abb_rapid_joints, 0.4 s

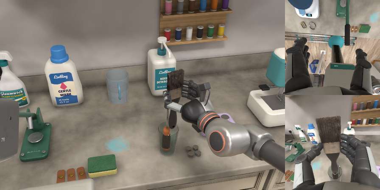R joints 79 111 -90 129 -77 -10 -105, 497 -427 1189, 96 26 -2, 26 -96 -2, 45, tips 0 -34 144, 23 27 146, 0 28 146, -23 29 147. L joints 120 28 -81 83 -64 116 -27, 466 135 1318, 0 0 -100, 0 -100 0, 126, tips 0 76 145, 23 -74 147, 0 -74 147, -23 -74 147. Torso joints 702. Base. Camera -161 -207 1670, 80 -14 -58, -18 -98 -1
T_ROB_R: MoveAbsJ [78.9,110.8,-90.2,128.6,-76.9,-10.0,-104.9], vmax, fine, tool0;
T_ROB_R: g_MoveTo 44.7;
T_ROB_R: Set_thumb [0.0,-34.0,144.3];
T_ROB_R: Set_index [23.0,27.3,146.5];
T_ROB_R: Set_middle [0.0,28.3,146.4];
T_ROB_R: Set_ring [-23.0,28.9,146.6];
T_ROB_L: MoveAbsJ [120.4,28.4,-80.6,82.7,-64.2,115.5,-27.4], vmax, fine, tool0;
T_ROB_L: g_MoveTo 126.1;
T_ROB_L: Set_thumb [0.0,75.7,144.9];
T_ROB_L: Set_index [23.0,-74.0,146.5];
T_ROB_L: Set_middle [0.0,-74.0,146.5];
T_ROB_L: Set_ring [-23.0,-74.0,146.5];
Set_torso [701.5];
Set_base [0.0,0.0,0.0];

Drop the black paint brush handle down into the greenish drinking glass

T_ROB_R: MoveAbsJ [78.0,110.2,-91.8,128.5,-77.7,-12.3,-105.4], vmax, fine, tool0;
T_ROB_R: g_MoveTo 29.9;
T_ROB_R: Set_thumb [0.0,-3.3,133.5];
T_ROB_R: Set_index [23.0,11.9,142.0];
T_ROB_R: Set_middle [0.0,11.7,141.7];
T_ROB_R: Set_ring [-23.0,11.0,141.6];
T_ROB_L: MoveAbsJ [120.4,28.4,-80.6,82.7,-64.2,115.5,-27.5], vmax, fine, tool0;
